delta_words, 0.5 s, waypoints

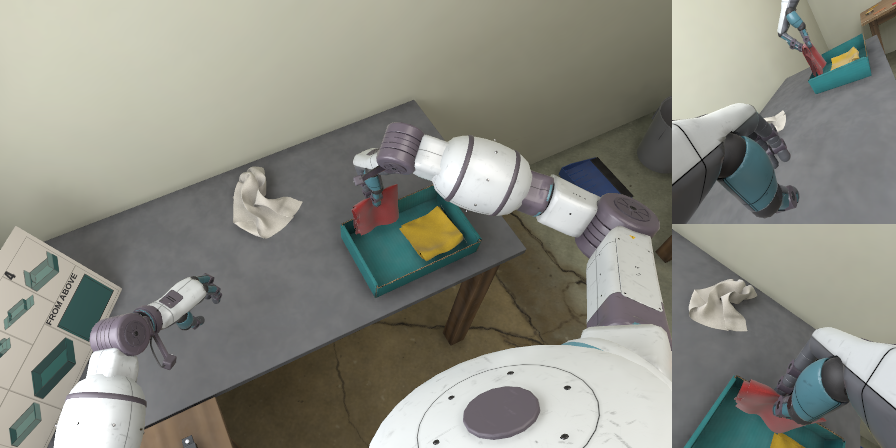R 51 1095 742, 9 98 -19, -42 21 88, 0, tips 21 44 155, 29 64 155, 6 65 155. L -345 1173 489, 12 97 21, -48 24 -84, 37, tips 22 -29 153, 30 -87 155, 6 -87 154. Base. Camera 2007, -3 85 52, 100 4 0

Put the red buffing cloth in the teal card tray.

R left 2 down 50 away 6 tipaway 10 tipleft 5t501517495i500490497m500495498 L right 0 open 1t500500500i500500501m500500500 B500500500
